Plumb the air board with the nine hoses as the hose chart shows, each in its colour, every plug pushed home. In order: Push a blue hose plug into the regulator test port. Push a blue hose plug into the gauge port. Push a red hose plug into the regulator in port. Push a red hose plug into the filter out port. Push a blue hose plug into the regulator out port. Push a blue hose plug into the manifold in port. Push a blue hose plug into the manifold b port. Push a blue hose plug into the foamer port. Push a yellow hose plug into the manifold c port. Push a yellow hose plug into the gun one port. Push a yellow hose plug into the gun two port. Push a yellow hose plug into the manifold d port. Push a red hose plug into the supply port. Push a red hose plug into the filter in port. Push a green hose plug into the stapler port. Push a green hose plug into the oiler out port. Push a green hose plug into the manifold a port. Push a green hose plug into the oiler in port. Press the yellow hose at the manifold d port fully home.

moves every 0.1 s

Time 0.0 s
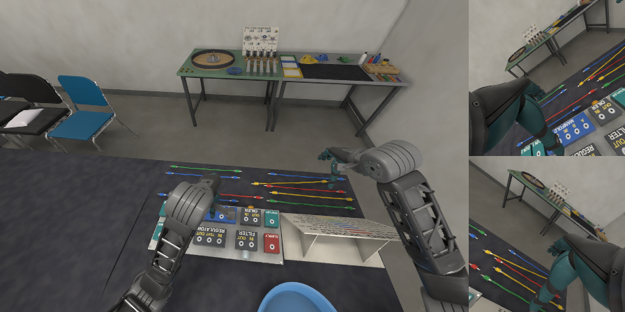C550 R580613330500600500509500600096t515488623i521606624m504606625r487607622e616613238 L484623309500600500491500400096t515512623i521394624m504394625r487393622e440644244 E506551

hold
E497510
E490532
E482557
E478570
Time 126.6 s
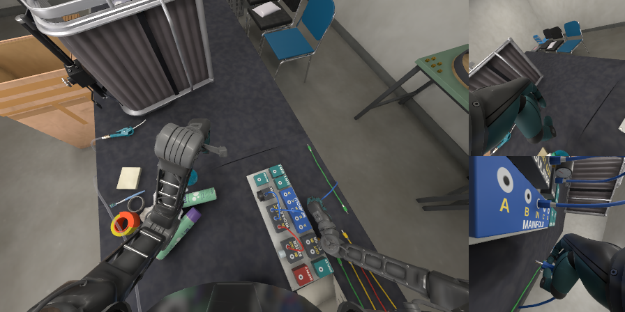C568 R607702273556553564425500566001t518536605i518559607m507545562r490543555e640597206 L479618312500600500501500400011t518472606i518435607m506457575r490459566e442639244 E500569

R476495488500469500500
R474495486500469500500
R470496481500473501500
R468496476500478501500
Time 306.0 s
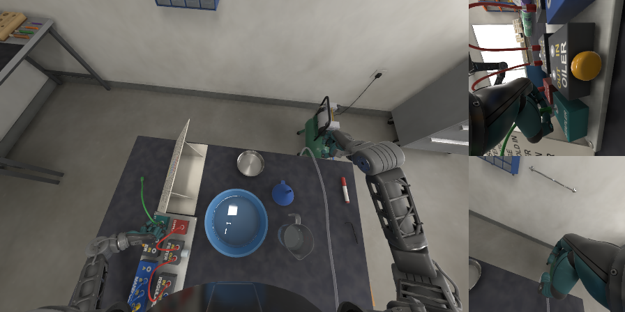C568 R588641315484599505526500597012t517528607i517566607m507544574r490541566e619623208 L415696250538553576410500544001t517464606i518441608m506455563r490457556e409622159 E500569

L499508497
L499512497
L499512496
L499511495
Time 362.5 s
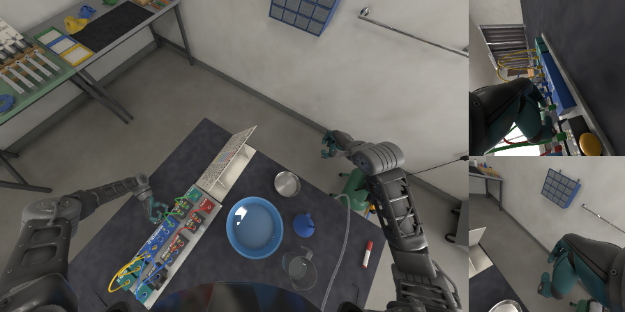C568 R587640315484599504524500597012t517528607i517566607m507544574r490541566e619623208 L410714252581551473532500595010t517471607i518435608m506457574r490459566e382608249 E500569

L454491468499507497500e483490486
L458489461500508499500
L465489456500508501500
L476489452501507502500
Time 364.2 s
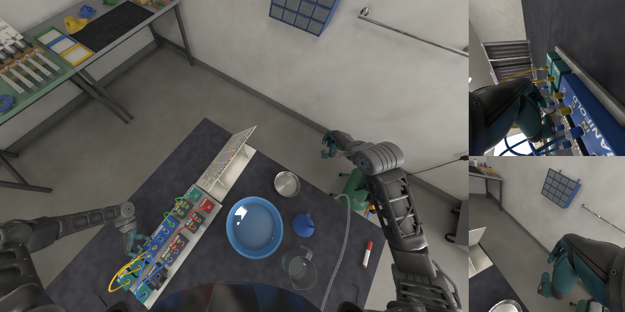C568 R587640315484599504524500597012t517528607i517566607m507544574r490541566e619623208 L400710216576553461546500589006t518468606i518437607m506457574r490459566e367596234 E500569

L509506496t500501501i500499501m500500501r500501500
L508506496t500497498i500504498m500500499r500500499
L506505498t499502501i499499501m500500501r500500501
Lt500501501
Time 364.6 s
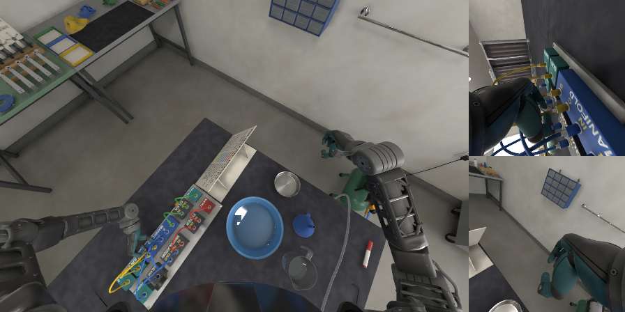C568 R586640315484599504524500597012t517528607i517566607m507544574r490541566e619623208 L402712214575553461546500589003t518466605i518440606m506457573r490460565e368598234 E500569

L501501500500500500500
Li500499501
hold
L501500499i500499501
Lt500495500i501505501
Li501505500
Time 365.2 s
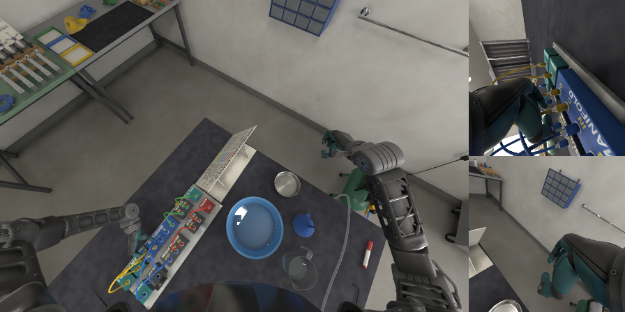C568 R586640315484599504524500597012t517528607i517566607m507544574r490541566e619623208 L403712214575553461546500589006t518468607i518438608m506457574r490460566e369598235 E500569

Li501506500
Li501506499
Li500506500
Lt500499500i500506499
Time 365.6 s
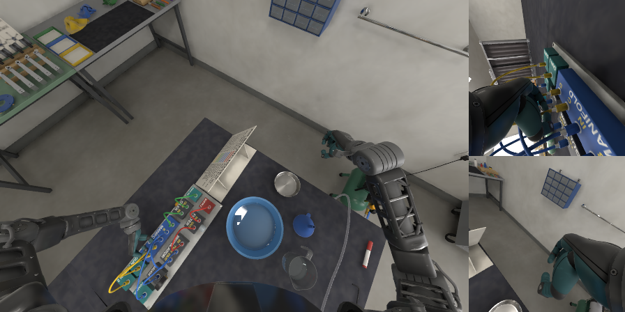C568 R586640315484599504524500597012t517528607i517566607m507544574r490541566e619623208 L403712214575553461546500589000t518464607i519445609m506457574r490460566e368598235 E500569

Lt500503499i501506498
Lt500503499i501506497
Lt500494496i501507495m500499499r500500499
Lt501485493i502512491m500500497r500500497
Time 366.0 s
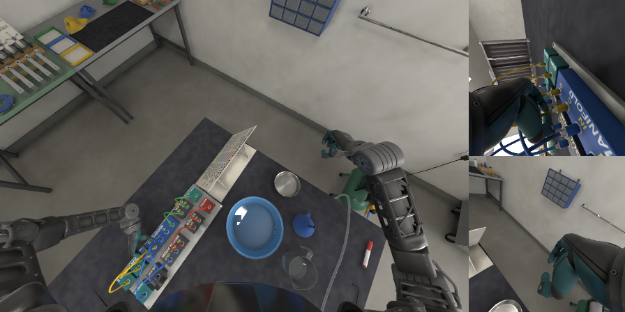C568 R587640315484599504524500597012t517528607i517566607m507544574r490541566e619623208 L403712214575553461546500589000t518466606i519448608m506457574r490460566e368598235 E500569

Lt502480489i504516487
Lm500500497r500500497
Lt502482489m500500497r500500497
Lm500500497
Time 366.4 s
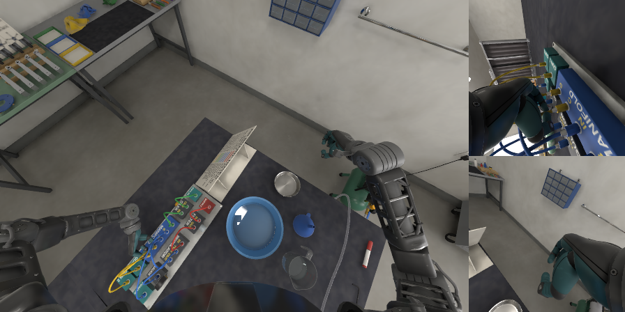C568 R587640315484599504524500597012t517528607i517566607m507544574r490541566e619623208 L403712214575553461546500589000t518464606i519448608m506457570r490459562e368598235 E500569

Li504517488m500500497r500500497
Lm500500497r500499497
L500501501m500500497
L499504502t502482489m500500497r500499497
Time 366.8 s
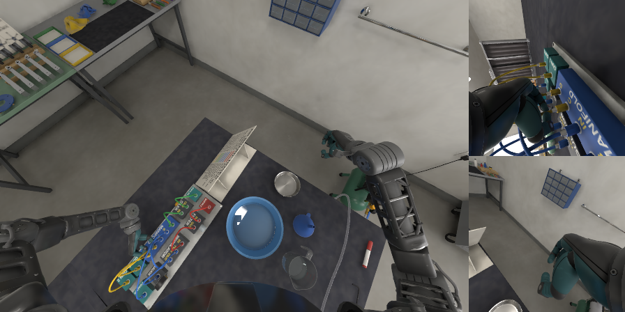C568 R587640315484599504524500597012t517528607i517566607m507544574r490541566e619623208 L403712214575553461546500589000t518464606i519448608m506457567r490459559e369598235 E500569

L499505502m500500497
L500505501m500499498r500499498
hold
Lm500499499r500499499
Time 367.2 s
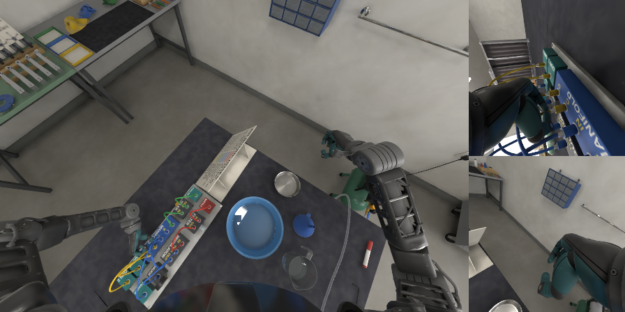C568 R586640315484599504524500597012t517528607i517566607m507544574r490541566e619623208 L402713214575553461546500589000t518464606i519448608m506456563r490458556e369599235 E500569

Lm500499499
hold
L501501501
L501498500
L501497499
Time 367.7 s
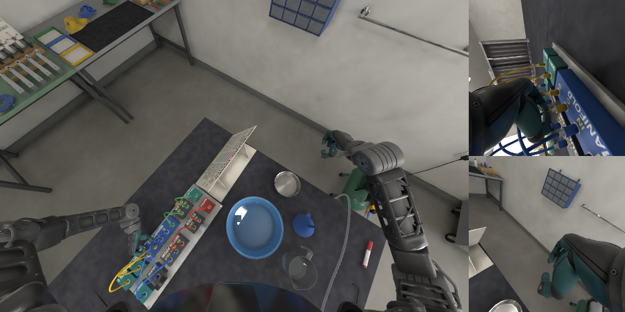C568 R586640315484599504524500597012t517528607i517566607m507544574r490541566e619623208 L403713214575553461546500589000t518464606i519448608m506455563r490457556e369599235 E500569

hold
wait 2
Lt502483490i504515489m500500501r500500501
Lt501491496i502506495m500500502r500501504
Lt500501500i500494499m500501506r500502508
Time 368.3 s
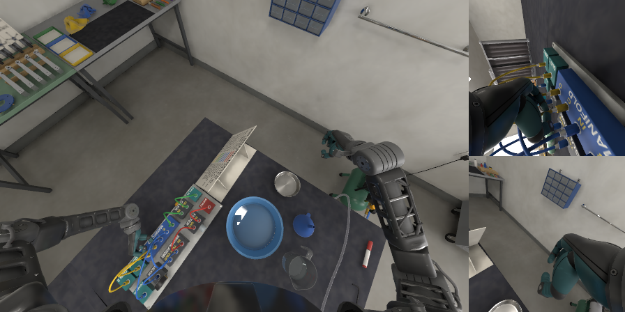C568 R587640315484599504524500597012t517528607i517566607m507544574r490541566e619623208 L403712214575553461546500589000t518463606i520447608m506455564r490458558e369599235 E500569

Lt499505501i498490500m500501510r500501507
Lt499506501i498490500r500501506
Lt499505501i497492500m500500506
Lt500502500
